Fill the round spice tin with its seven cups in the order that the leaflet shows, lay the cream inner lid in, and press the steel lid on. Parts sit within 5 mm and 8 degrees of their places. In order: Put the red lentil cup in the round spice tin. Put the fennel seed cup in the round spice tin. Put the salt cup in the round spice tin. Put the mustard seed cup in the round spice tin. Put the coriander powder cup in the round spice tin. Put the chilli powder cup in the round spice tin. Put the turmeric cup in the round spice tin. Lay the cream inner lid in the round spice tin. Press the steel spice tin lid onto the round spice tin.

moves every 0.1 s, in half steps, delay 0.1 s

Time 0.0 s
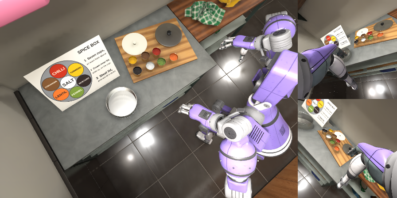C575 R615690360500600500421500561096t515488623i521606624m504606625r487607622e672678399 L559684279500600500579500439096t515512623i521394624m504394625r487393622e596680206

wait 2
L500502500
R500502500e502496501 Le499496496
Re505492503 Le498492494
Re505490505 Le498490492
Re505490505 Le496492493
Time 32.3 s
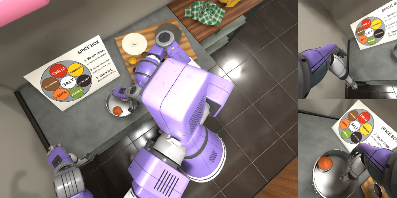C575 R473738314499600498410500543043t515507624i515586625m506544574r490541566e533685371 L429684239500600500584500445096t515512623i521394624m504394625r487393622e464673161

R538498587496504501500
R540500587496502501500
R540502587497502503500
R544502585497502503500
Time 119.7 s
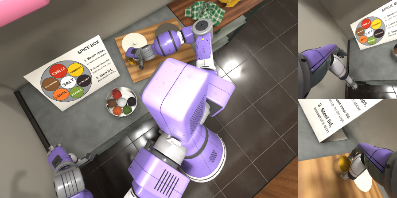C575 R487753381507599514410500544031t515515624i514579625m506544568r490541559e574675379 L429684239500600500584500446096t515512623i521394624m504394625r487393622e464673161

R500480500
R500474500i502490499m500500497r500501498
R499466498
R499458498498500501500
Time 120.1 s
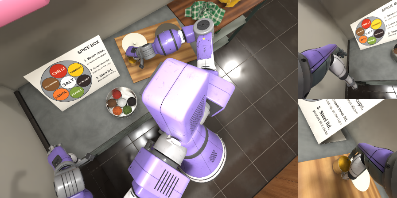C575 R487749382507599514410500544031t515515624i515579625m506544565r490542557e575674379 L429684239500600500584500446096t515512623i521394624m504394625r487393622e464673161

R498448501m500501499
R499444496
R498442484
R495450468
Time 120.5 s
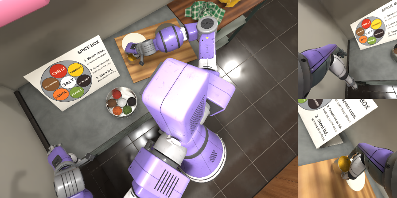C575 R487739381507599514410500544031t515515624i516579625m506544563r490543556e577671379 L429684239500600500584500446096t515512623i521394624m504394625r487393622e464673161

R493468450e484488502
R489484437e468490503
R488494433e459494503
R488498433
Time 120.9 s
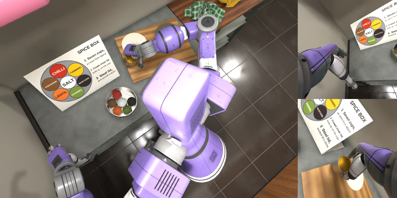C575 R486731371506599514410500544031t515515624i516579625m506545563r490543556e575668380 L429684239500600500584500446096t515512623i521394624m504394625r487393622e464673161

R487498431
R487498431
R489498430
R490496432
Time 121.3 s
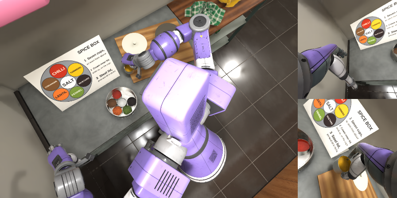C575 R483731357507599514410500544031t515515624i516579625m506545563r490543556e565669380 L429684239500600500584500446096t515512623i521394624m504394625r487393622e464673161

R489496430
R488498433e436498493
R487498429
R487498431
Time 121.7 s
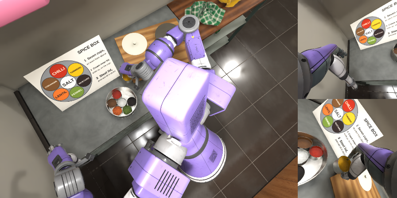C575 R481730343507599514410500544031t515516624i516579625m506545563r490543556e553669379 L429684239500600500584500446096t515512623i521394624m504394625r487393622e464673161

R489498428t502510499i500490499
R491506436
R492520448
R495532466
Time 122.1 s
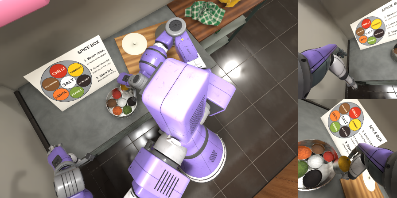C575 R479730329507599514410500544031t515515624i515579625m506545563r490543556e538671375 L429684239500600500584500446096t515512623i521394624m504394625r487393622e464673161

R498536486
R501536496
R500530500
R500522500
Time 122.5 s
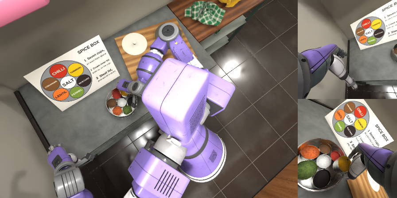C575 R478738324507599514410500544031t516515624i515579625m506545563r490543556e533676372 L429684239500600500584500446096t515512623i521394624m504394625r487393622e464673161

R500516500
R500510500
hold
hold
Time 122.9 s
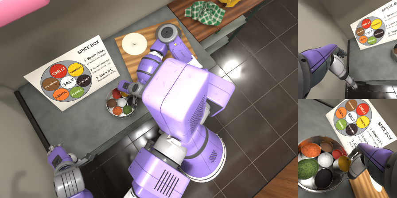C575 R478741324507599514410500544031t516515624i515579625m506545563r490543556e533678372 L429684239500600500584500446096t515512623i521394624m504394625r487393622e464673161

Rt499511499
hold
R502500501
R503504503500502500500
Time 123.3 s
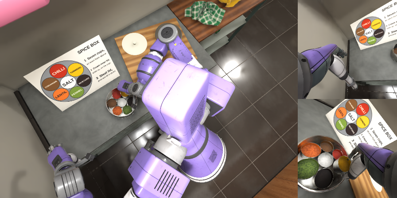C575 R478741324507599514410500544031t514516624i515579625m506545563r490543556e533678372 L429684239500600500584500446096t515512623i521394624m504394625r487393622e464673161

R503508503
R503508503500502500500
R503506503
R502506501
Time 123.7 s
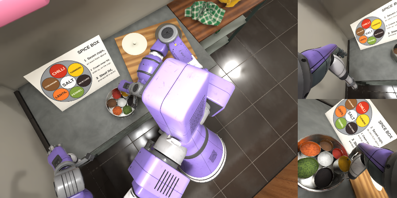C575 R479743325507599514411500545031t514516624i515579625m506545563r490543556e533679372 L429684239500600500584500446096t515512623i521394624m504394625r487393622e464673161

R500508500
R500510500
R500510500
R500510500
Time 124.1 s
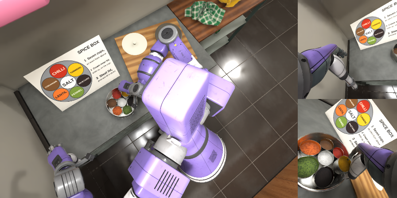C575 R479745325507599514411500545031t514516624i515579625m506545563r490543556e534680372 L429684239500600500584500446096t515512623i521394624m504394625r487393622e464673161

R500510500
R500512500
R500512500
R500512500
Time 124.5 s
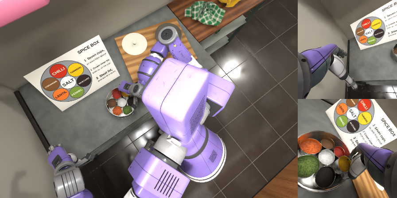C575 R479747325507599513411500545031t514516624i515579625m506545563r490543556e534681372 L429684239500600500584500446096t515512623i521394624m504394625r487393622e464673161

R500510500
R500512500
R500512500
R501512502
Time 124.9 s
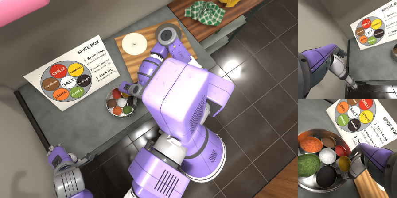C575 R479750325507599513411500545031t514516624i515579625m506545563r490543556e534682372 L429684239500600500584500446096t515512623i521394624m504394625r487393622e464673161

R501510502t501510499
R500510500
R500510500
R500510500
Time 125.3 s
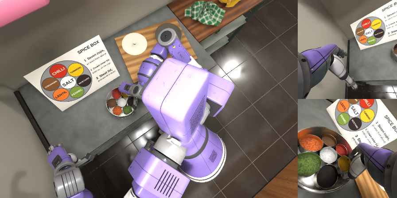C575 R479752325507599514411500545031t514516624i515579625m506545563r490543556e534684371 L429684239500600500584500446096t515512623i521394624m504394625r487393622e464673161

R500508500
R499506498
hold
R500500500
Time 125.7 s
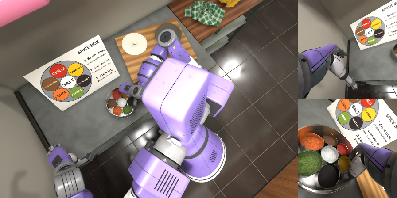C575 R479753325507599513411500545031t514516624i515579625m506545563r490543556e534685371 L429684239500600500584500446096t515512623i521394624m504394625r487393622e464673161

hold
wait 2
R500500500
R500502500
hold
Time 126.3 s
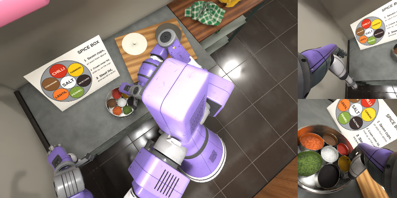C575 R479753325507599513411500545031t514516624i515579625m506545563r490543556e534685371 L429684239500600500584500446096t515512623i521394624m504394625r487393622e464673161

R500502500
R500504500
hold
R500502500
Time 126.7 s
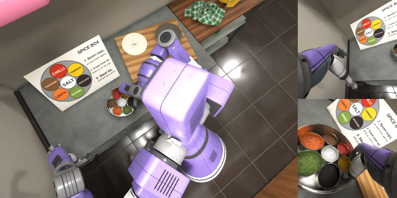C575 R479754325507599513411500545031t514516624i515579625m506545563r490543556e534685371 L429684239500600500584500446096t515512623i521394624m504394625r487393622e464673161

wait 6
R500500500t501507499i501493499
Rt500502500i500498500
Rt500499500i500501500
Rt500499500i500502500
Rt500498500i500502500
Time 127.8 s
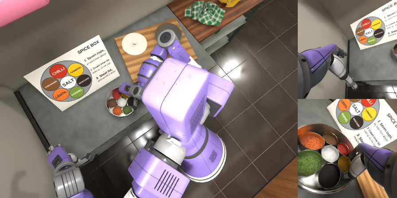C575 R479754325507599513411500545033t514515624i515580625m506545563r490543556e534685371 L429684239500600500584500446096t515512623i521394624m504394625r487393622e464673161

Rt500497500i500502500
Rt500497500i500503500
Rt500497500i500501500m500499504r500499504
Rm500498507r500499505
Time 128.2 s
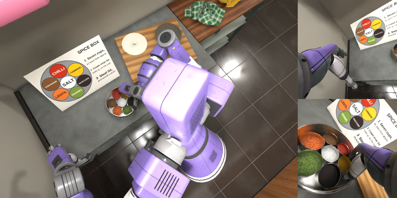C575 R479754325507599513411500545037t514511624i515583625m506545563r490543556e534685371 L429684239500600500584500446096t515512623i521394624m504394625r487393622e464673161

Rt501499500m500498508r500499505
Rm500500506r500499505
Rm500501505r500499505
hold
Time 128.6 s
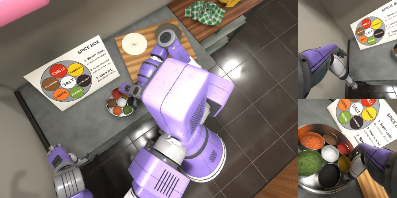C575 R479754325507599513411500545038t515510624i515583625m506543571r490541563e534685371 L429684239500600500584500446096t515512623i521394624m504394625r487393622e464673161

hold
R500494500
R500488500
R498478501
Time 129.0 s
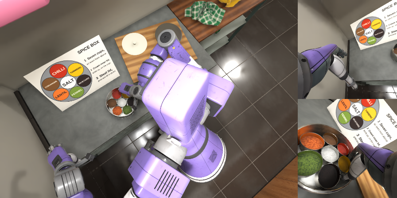C575 R479754325507599513411500545038t515510624i515583625m506544574r490541565e534685371 L429684239500600500584500446096t515512623i521394624m504394625r487393622e464673161

R498468501
R500458500e497470505
R501452504
R502448516
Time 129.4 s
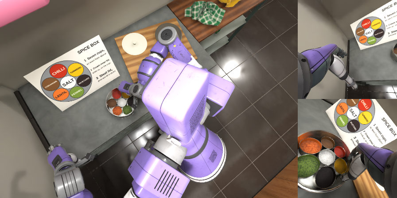C575 R479746325507599513411500545038t515510624i515583625m506544574r490541565e534681372 L429684239500600500584500445096t515512623i521394624m504394625r487393622e464673161

R506452536500502500500
R506472561498502501500
R509492580497502503500
R510502591497504503500
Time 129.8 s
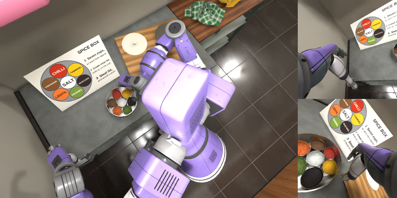C575 R480739334507599513411500546038t515510624i515583625m506544574r490541565e541674376 L429684239500600500584500446096t515512623i521394624m504394625r487393622e464673161

R510504591497504503500
R508506589497504503500
R508506591497502503500
R508504591495502504500
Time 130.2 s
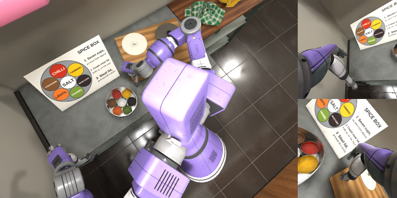C575 R482740353505599510412499548038t515510624i515583625m506544574r490541565e559673380 L429684239500600500584500446096t515512623i521394624m504394625r487393622e464673161

R510504589495504504500e558486501
R510504591497504503500
R510504589497504503500
R512504590496504501500
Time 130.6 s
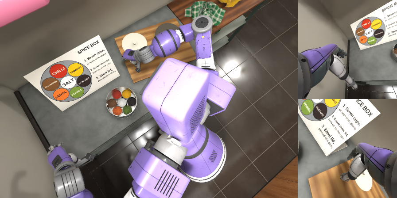C575 R483740371503600507413499550038t515510624i515583625m506544574r490541565e571671380 L429684239500600500584500446096t515512623i521394624m504394625r487393622e464673161

R512504590497504503500
R510502589497504503500
R510504589497504503500
R510504591497502503500
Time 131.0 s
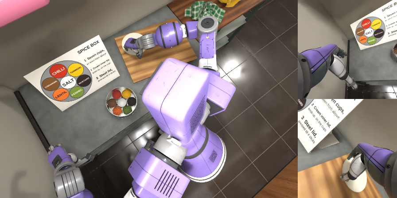C575 R486741390502600503415500552038t515510624i515583625m506544574r490541565e577671379 L429684239500600500584500446096t515512623i521394624m504394625r487393622e464673161

R511506586497502503500
R509508578497504503500
R509514570
R507524556
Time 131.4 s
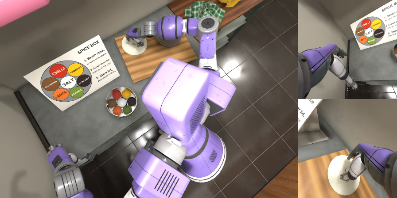C575 R488743409500600500416500554038t515510624i515583625m506544574r490541565e577671379 L429684239500600500584500446096t515512623i521394624m504394625r487393622e464673161

R507532542e484504502
R505532528
R503526520
R501518510
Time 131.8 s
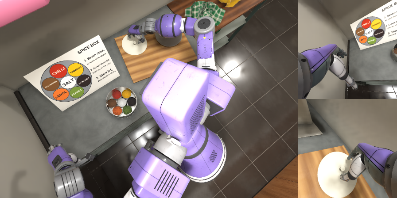C575 R489749416500600501416500554038t515510624i515583625m506544574r490541565e575672380 L429684239500600500584500446096t515512623i521394624m504394625r487393622e464673161

R502512506
hold
hold
hold
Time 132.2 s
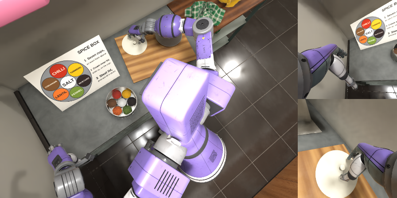C575 R489751417500600501416499554038t515510624i515583625m506544574r490541565e574673380 L429684239500600500584500446096t515512623i521394624m504394625r487393622e464673161

R500500500t500503500i500496500
R500502500498500501500t500509500i500490500
R500506500t500511500i500488500
R500508500t500510500i500495500
R500512500t500503500i500496500
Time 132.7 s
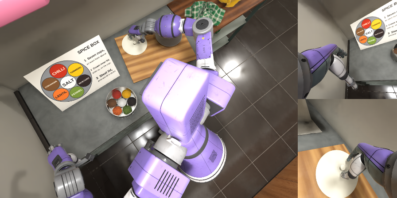C575 R489752417500600500416500554025t515519625i515573625m506544574r490541565e573673380 L429684239500600500584500446096t515512623i521394624m504394625r487393622e464673161

R500512500t500503500
R501512502t500502499i501494499
R499512502t500501500i500499500
R498512501
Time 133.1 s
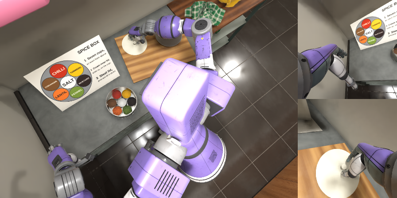C575 R489754417500600500416500554019t515523624i515570625m506544574r490541565e573674380 L429684239500600500584500446096t515512623i521394624m504394625r487393622e464673161

R500512500
R500512500
R500512500
R500512500
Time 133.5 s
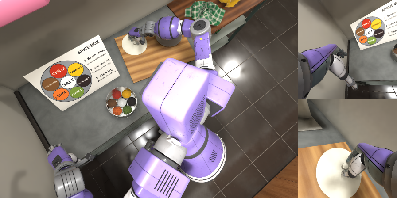C575 R489757417500600500416500554020t515522625i515571625m506544574r490541565e572675380 L429684239500600500584500446096t515512623i521394624m504394625r487393622e464673161

R501510502
R500508500
hold
R500500500t500501500
Ri500499500
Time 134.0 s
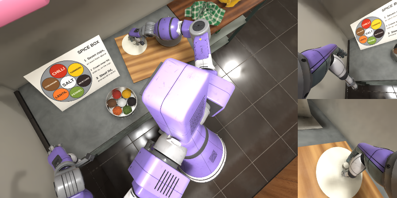C575 R489758417499600500416499554020t515522625i515571625m506544574r490541565e571676380 L429684239500600500584500446096t515512623i521394624m504394625r487393622e464673161

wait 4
Rt500503500i500498500
Rt500505500i500495500
Rt500505500
Rt500505500i500495500
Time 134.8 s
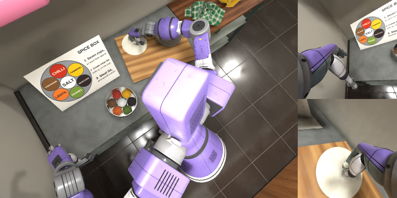C575 R489758417500600500416500554016t515525625i515569626m506544574r490541565e571676380 L429684239500600500584500446096t515512623i521394624m504394625r487393622e464673161

Rt500505500i500495500
Rt500505500i500495500
Rt500500499i500494500
Rt500499500i501494500
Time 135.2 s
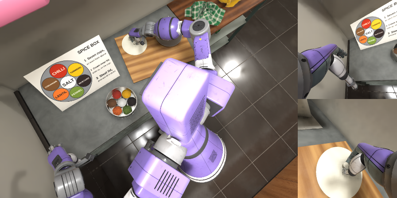C575 R489758417500600500416500554009t515530625i515564626m506544574r490541565e571676380 L429684239500600500584500446096t515512623i521394624m504394625r487393622e464673161

Rt500504499i500496499
Rt501511498i501494498m500500498r500500498
Rt501513497i501494497m500500497r500500497
Rt501512497i501492497
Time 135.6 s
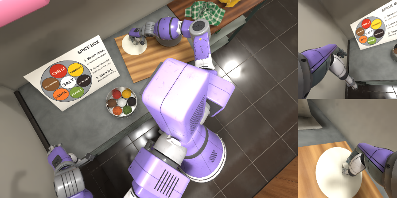C575 R489758417500600500416500554008t515530625i515561626m506544574r490541565e571676380 L429684239500600500584500446096t515512623i521394624m504394625r487393622e464673161

Rt500509498i501493498m500500497r500500497
Rt500506499i501495499m500500497r500500497
Rt500505499m500500497
Rm500500497r500501498
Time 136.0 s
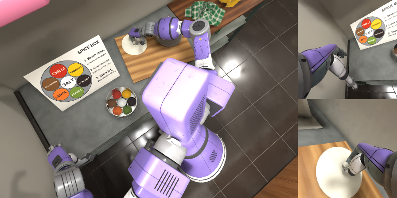C575 R489758417500600500416500554006t515531625i515562625m506544570r490541561e571676380 L429684239500600500584500446096t515512623i521394624m504394625r487393622e464673161

hold
hold
R499498498
R500494500
R500490500
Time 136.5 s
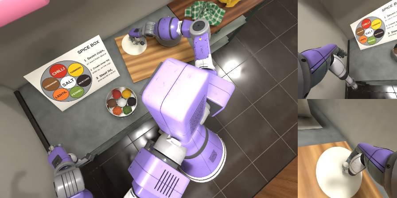C575 R489758417500600500416500554007t515531625i516562626m506544567r490542559e571676380 L429684239500600500584500446096t515512623i521394624m504394625r487393622e464673161

R500486500
R500486500
R501486502
R500490500
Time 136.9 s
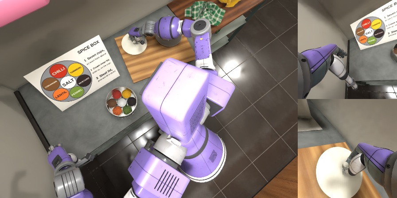C575 R489756417500600500416500554007t515531625i516562626m506544567r490542559e572675380 L429684239500600500584500446096t515512623i521394624m504394625r487393622e464673161

Rt501507498i501493498r500500501
Rt501508498r500501500
Rt501509498i501492498m500500499r500500499
Rt501510497i501490497m500500498r500501498
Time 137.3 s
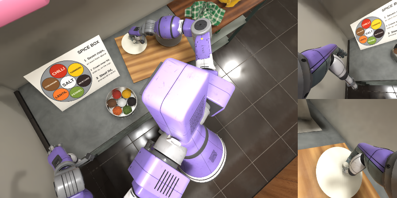C575 R489754417500600500416500554006t515532625i516562626m506544567r490542560e572675380 L429684239500600500584500446096t515512623i521394624m504394625r487393622e464673161

R500498500m500500497r500501498
R499494498r500501498
R501488498t501509498m500501498
R501484498
